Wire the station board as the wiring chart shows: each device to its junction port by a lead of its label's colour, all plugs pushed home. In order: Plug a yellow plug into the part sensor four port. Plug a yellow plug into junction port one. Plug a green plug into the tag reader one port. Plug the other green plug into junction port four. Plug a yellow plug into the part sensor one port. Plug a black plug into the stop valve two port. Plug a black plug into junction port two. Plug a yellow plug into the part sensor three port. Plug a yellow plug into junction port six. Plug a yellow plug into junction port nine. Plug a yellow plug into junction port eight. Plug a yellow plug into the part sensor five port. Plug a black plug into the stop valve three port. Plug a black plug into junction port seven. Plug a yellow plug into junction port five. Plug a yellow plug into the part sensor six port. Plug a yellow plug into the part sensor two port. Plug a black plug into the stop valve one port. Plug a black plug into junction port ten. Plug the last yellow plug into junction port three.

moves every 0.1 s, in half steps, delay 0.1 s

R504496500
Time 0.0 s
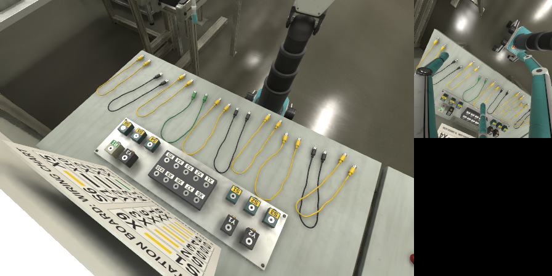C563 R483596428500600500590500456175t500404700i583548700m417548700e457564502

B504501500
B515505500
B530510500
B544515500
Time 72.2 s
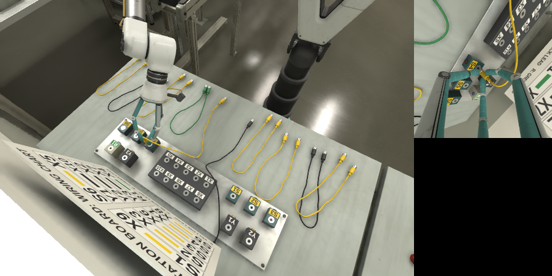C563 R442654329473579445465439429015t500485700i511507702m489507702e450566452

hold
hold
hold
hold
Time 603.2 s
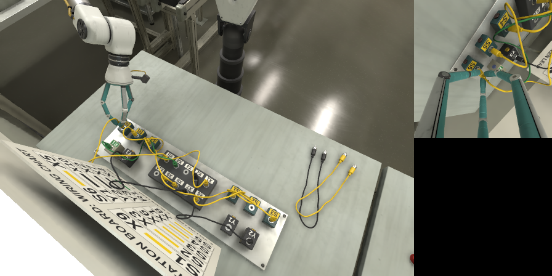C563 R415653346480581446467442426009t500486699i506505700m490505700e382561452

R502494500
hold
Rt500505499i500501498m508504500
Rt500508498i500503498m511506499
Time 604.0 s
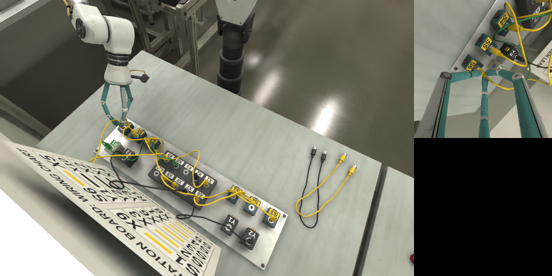C563 R415653346480582446466443425009t500490699i510507700m496509701e382560452

hold
R502492498
R502490500t500498501i495497499m499496499
R502488500t500497501i492495498m499493497
R504490502t500498502i490494497m498492497
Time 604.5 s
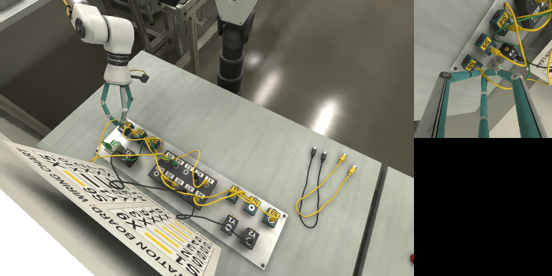C563 R415652345480582446466442425008t500487699i509505700m494506701e382560452

R504492502t500501501i488495496m501493497
Rt500505499i487496495m505496498
Rt500510497i488499495m510501498
hold
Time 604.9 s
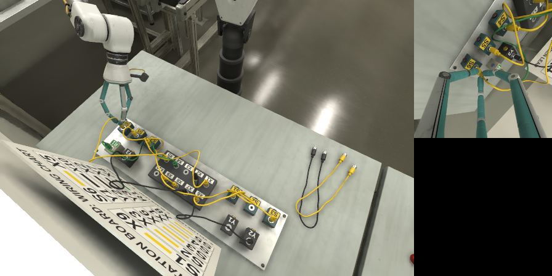C563 R415651346480582446467442425010t500483701i505502700m489499699e382560452

hold
Rt500502499i501500500m506502500
Rt500503498i501499499m510503499
Ri501498499m514503498
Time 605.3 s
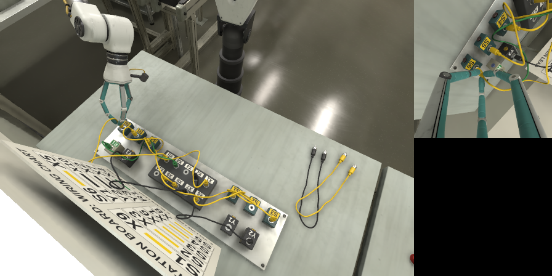C563 R415652346480582446466442425009t500486700i506504700m490503700e382560452

R504494502t500504498i497497498m516502496
Ri493496496m515499495
Ri488496495m510496495
hold
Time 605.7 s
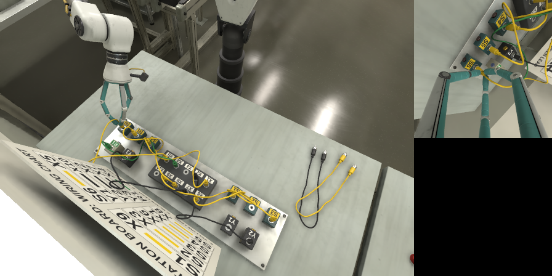C563 R415651346480582446466442426009t500488698i510503700m501509699e381560452

hold
Rt500498502i495502500m489494502
Rt500491501i507506500m489501501
Ri505504499
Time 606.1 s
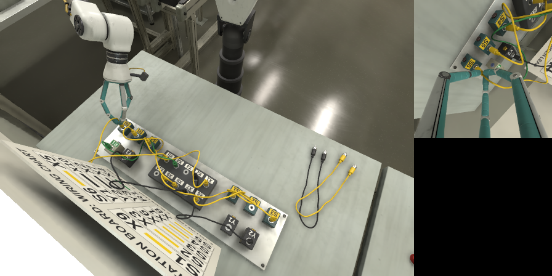C563 R415651346480582446467442426006t500487699i508502699m500507699e381560452

Rt500495498i507502499m495506499
Rt500497499i505502500m493506500
Rt500499500i503502501m495502500
Rm496498501
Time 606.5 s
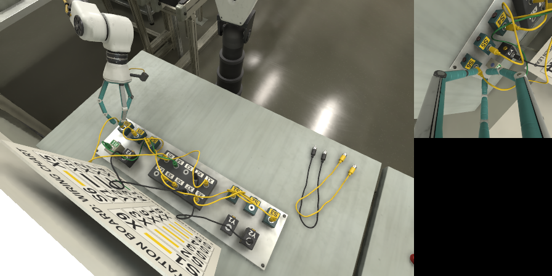C563 R415651346480582446466442426022t500479698i514507698m489512699e381560452

Rt500500501
hold
Rm500499500
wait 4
R502500500
hold
hold
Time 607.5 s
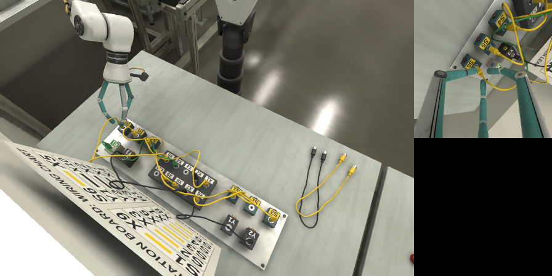C563 R415651346480582446466442426026t500478699i516508699m485509700e381560452

hold
hold
R509484509
R516466518
R531440527e500474522
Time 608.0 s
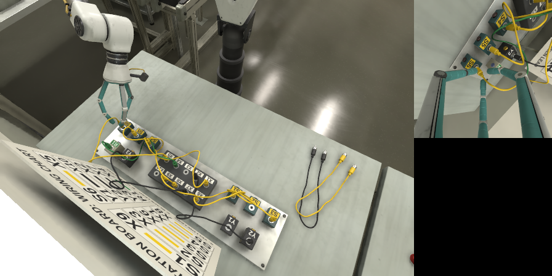C563 R415651346480582446466442426026t500478699i516508699m485509700e381560452

R549422531
R567418529509502495500
R578422520517504490500
R585434511528506485500
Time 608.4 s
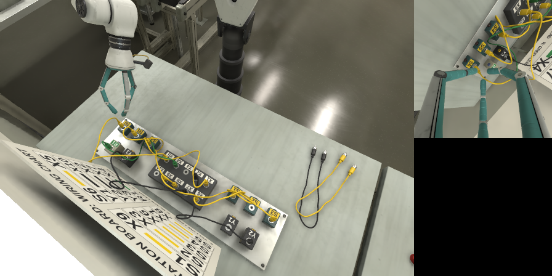C563 R421640351480582446466443425026t500478699i516508699m485509700e382555455

R588444501534506481500
R593452495536506478500
R595458494539506476500
R595466492539506476500
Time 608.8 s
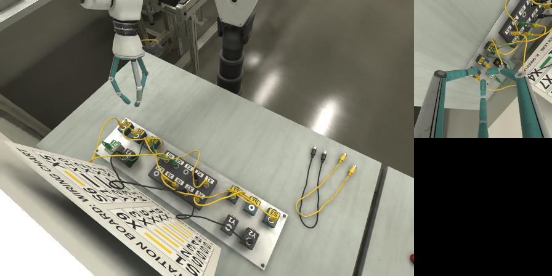C563 R436631353487592462458460418026t500478699i516508699m485509700e385547443

R596474490539506476500e537486413
R596482488539506476500
R596488486539506476500
R596496486539506476500
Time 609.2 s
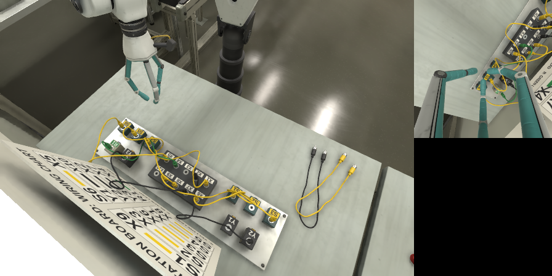C563 R453626353499599484451486414026t500478699i516508699m485509700e392544427

R596502486537506476500
R594506485537506476500
R594510487536506478500
R596514486537508476500e554544425
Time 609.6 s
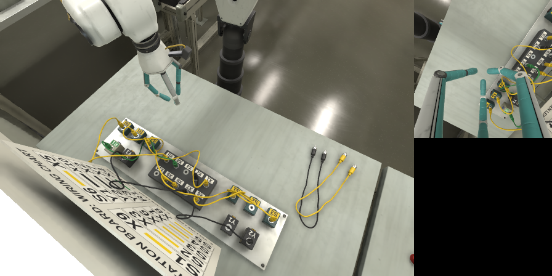C563 R469627352513599507448513415026t500478699i516508699m485509700e400548412

R596518484536508478500e556546427
R596524486539508476500e559556432
R594532487539506476500e561570436
R590536487537506476500e562574440
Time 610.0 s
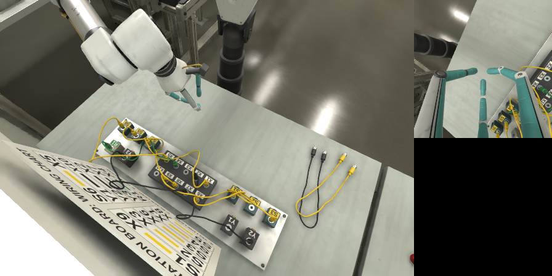C563 R486629350527592528448538423026t500478699i516508699m485509700e411555399

R588540489536506478500
R585548491536506478500
R581554490536508478500
R571552491532508479500
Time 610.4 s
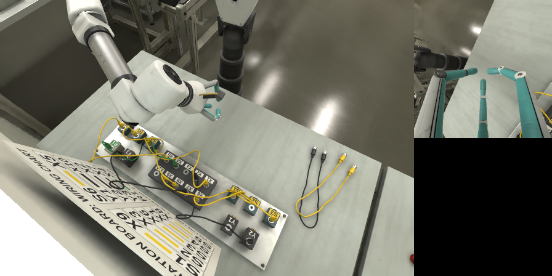C563 R502635349540579546453561436026t500478699i516508699m485509700e422568389

R559546496526506483500
R544534498519504488500
R532524501513502491500
R520514500509502495500
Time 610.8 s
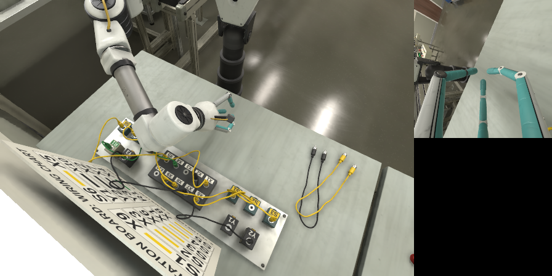C563 R513642349550565557458576450026t500478699i516508699m485509700e432581384

R512508499
R506504501
hold
hold
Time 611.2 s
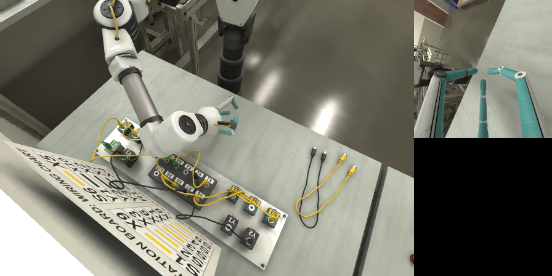C563 R515644349552562559460579453026t500478699i516508699m485509700e435585383

hold
hold
B500505500
B500514500
B500525500
